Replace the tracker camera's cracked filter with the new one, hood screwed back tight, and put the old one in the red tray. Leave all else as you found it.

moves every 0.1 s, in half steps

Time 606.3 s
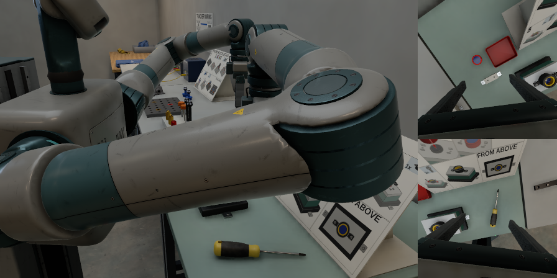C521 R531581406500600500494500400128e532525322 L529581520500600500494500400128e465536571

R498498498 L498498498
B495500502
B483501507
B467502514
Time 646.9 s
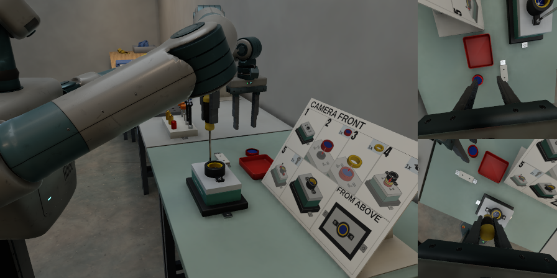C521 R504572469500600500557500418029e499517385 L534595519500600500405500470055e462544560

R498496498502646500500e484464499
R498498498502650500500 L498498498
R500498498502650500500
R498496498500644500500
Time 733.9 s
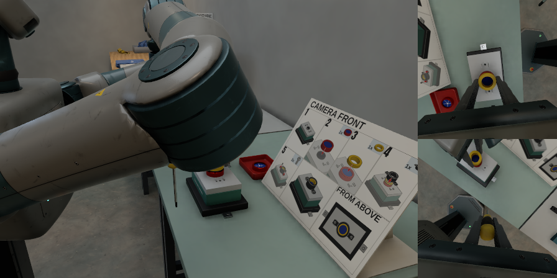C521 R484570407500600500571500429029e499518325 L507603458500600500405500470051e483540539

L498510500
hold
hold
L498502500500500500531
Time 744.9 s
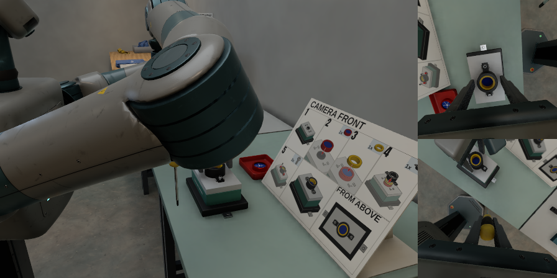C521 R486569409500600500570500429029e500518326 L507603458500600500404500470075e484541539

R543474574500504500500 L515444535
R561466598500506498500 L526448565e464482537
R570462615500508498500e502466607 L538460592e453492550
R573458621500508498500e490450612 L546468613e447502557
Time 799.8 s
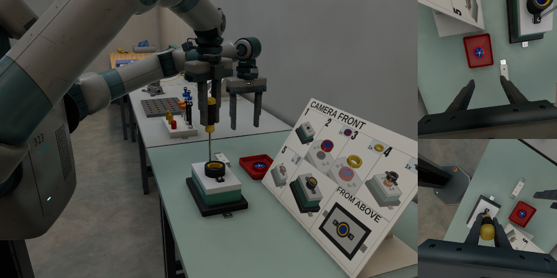C521 R504574469500600501580499561029e472484392 L534595519500600500404500470075e462544560

R498486500498492500500
R496484500498452500500
R496486498500406500500
R494492495500370500500
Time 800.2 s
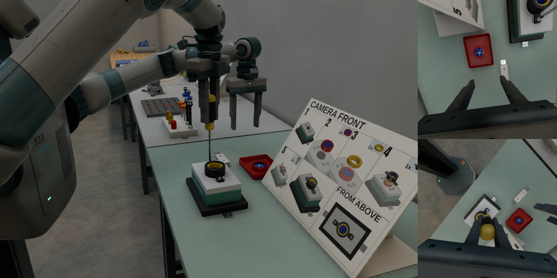C521 R503572469500600500557500582029e474486391 L534595519500600500404500470075e462544560

R496498496500354500500
R496498496500350500500
R496498496500348500500
R496498496500350500500
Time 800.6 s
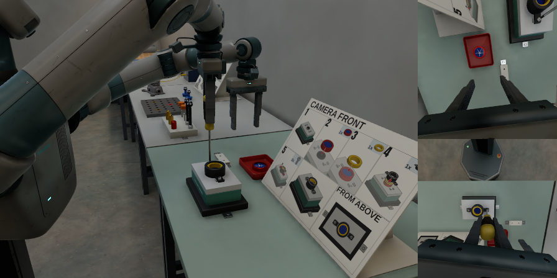C521 R503572469500600500474500597029e483493387 L535595519500600500404500470075e462544561

R498498496502350500500e545550488
R498498496500350500500
R498498496500348500500
R498498496500348500500
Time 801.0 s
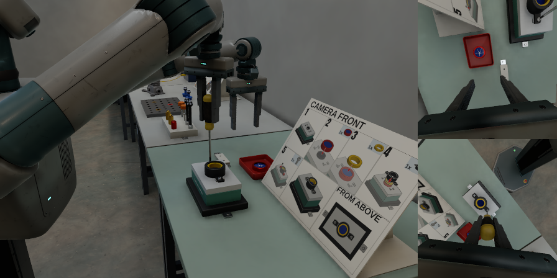C521 R503572469500600500410501543029e490501384 L535595519500600500404500470075e462544561

R500498496500348500500
R500498496500350500500e530550501
R500498496500348500500
R498498498500348500500
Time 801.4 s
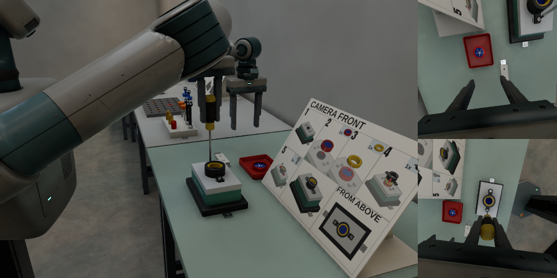C521 R504572468500600500409500458029e495509383 L535595519500600500404500470075e462544561

R498498498500348500500
R500498498500350500500e519544510
R500498498498350500500
R500498500500348500500
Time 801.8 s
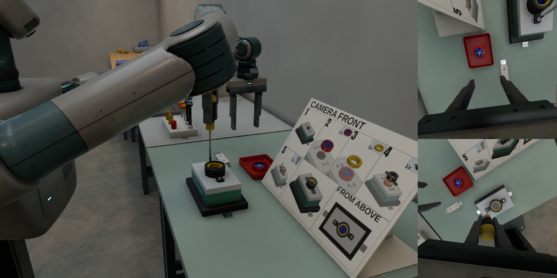C521 R504572469500600500473500404029e499516384 L535595519500600500404500470075e462544561

R498498500500348500500
R498500500500348500500
R498500500500356498500e507526513
R498502500500396498500
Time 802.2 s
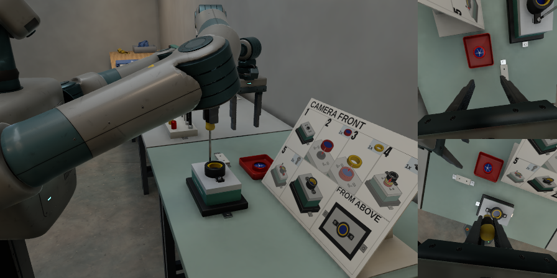C521 R504572469500600500555500416029e501522385 L535595519500600500404500470075e462544561

R498504498e498496504
R496508498e498494502
R496512498500504500500e496488500
R496510496500548500500e494484497
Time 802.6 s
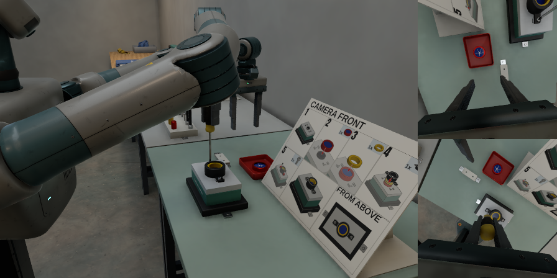C521 R504573469500600500566500425029e500521385 L535595519500600500404500470075e462544561

R498504496500594500500e490476497
R496502496500632500500
R496504496500646500500
R496504498500652502500
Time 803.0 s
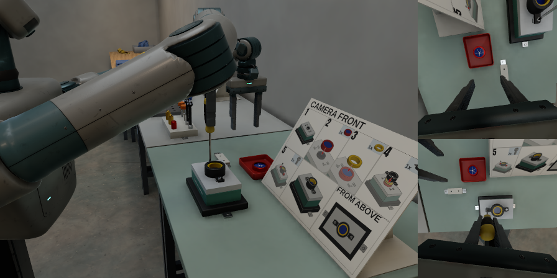C521 R504574469500600500511500401029e499516384 L534595519500600500404500470075e462544561

R496504498500652502500e482464502
R496504498500646502500
R496504500500638500500e486474505
R496504500500636500500
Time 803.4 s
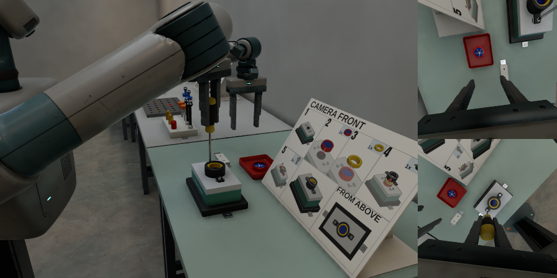C521 R504574469500600500427500432029e496510384 L534595519500600500404500470075e462544561

R496504500500642500500
R498504498500648500500
R498504498500652500500
R498504498500652500500e469458511
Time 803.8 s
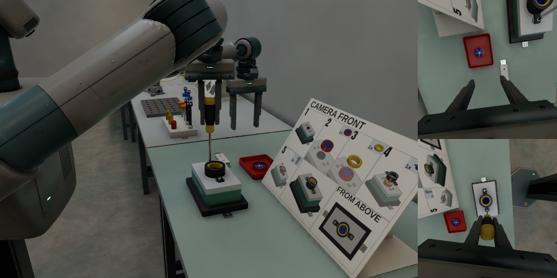C521 R504574469500600500400500509029e492504384 L534595519500600500404500470075e462544561

R498504498500654500500
R498504498498654500500
R498504498498654500500
R498504498498652500500
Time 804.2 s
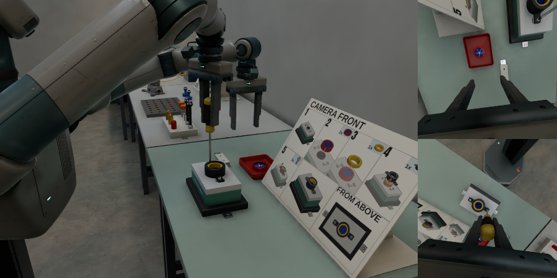C521 R504574469499600501443499582029e486497386 L534595519500600500405500470075e462544561

R496504498498652500500e451454526
R496504498498654498500
R496504498498654498500
R498504498498648500500
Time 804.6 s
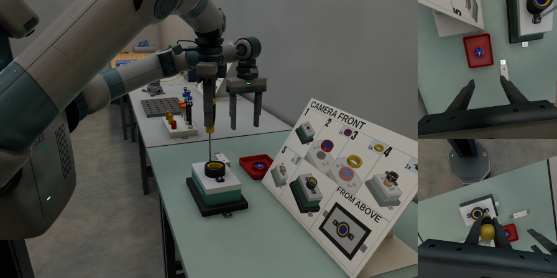C521 R504574469500600501515499599029e478488389 L534595519500600500404500470075e462544561

R498504498498640500500e459478532
R498504496498622500500e482494520
R498504496498582500500
R498504496498542500500
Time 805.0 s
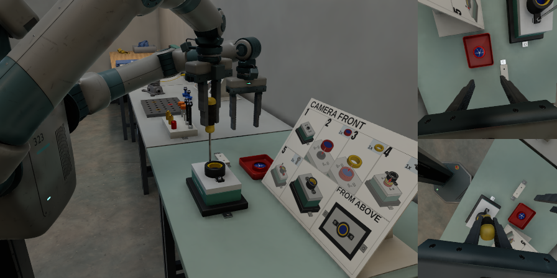C521 R504574469500600501577499563029e473485391 L534595519500600500405500470075e462544561

hold
hold
hold
R496494498
R496486500498492500500
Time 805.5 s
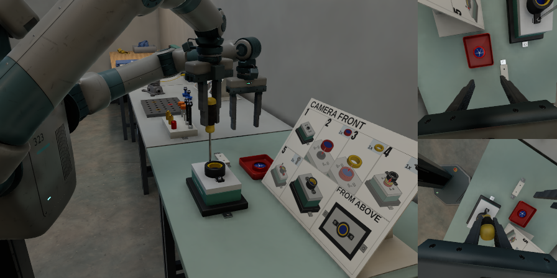C521 R504574469500600501580500561029e473485391 L534595519500600500404500470075e462544561

R496484500498452500500
R496486500500406500500
R496494496500370500500
R496496496500354500500
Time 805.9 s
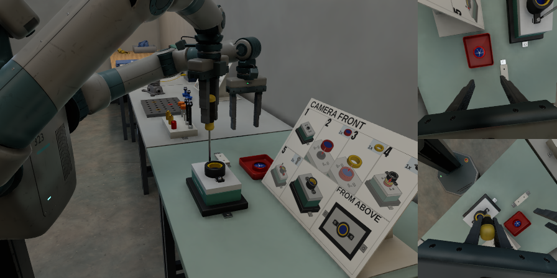C521 R503572469500600500548500588029e477488390 L534595519500600500404500470075e462544561

R496498496500350500500
R496498498502348500500
R498498496502350500500
R498498496502350500500e543550488
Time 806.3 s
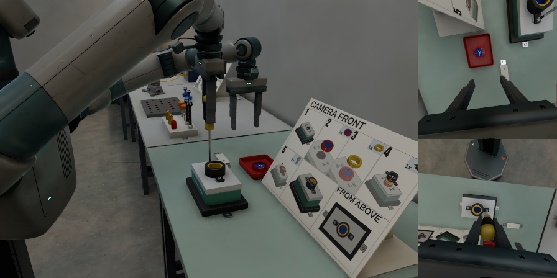C521 R503572469500600500464500593029e486496386 L535595519500600500404500470075e462544561

R499498494500350500500
R498498496500348500500
R498498496500348500500
R498498496500348500500
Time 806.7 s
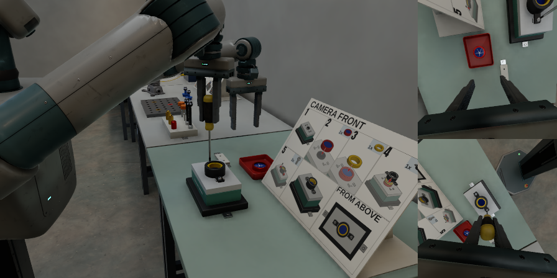C521 R503572469500600500410500543029e492504384 L535595519500600500404500470075e462544561

R498498496500350500500
R498498496500348500500e524546504
R500498498500348500500
R500498498500348500500
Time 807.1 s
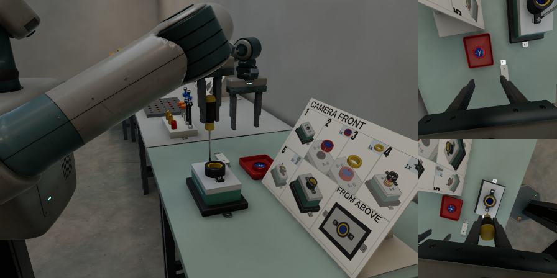C521 R504572468500600500414500448029e496511384 L535595519500600500404500470075e462544561

R500498500500350500500
R500498498500350500500
R498500498500348500500e515540511
R498498500500348500500
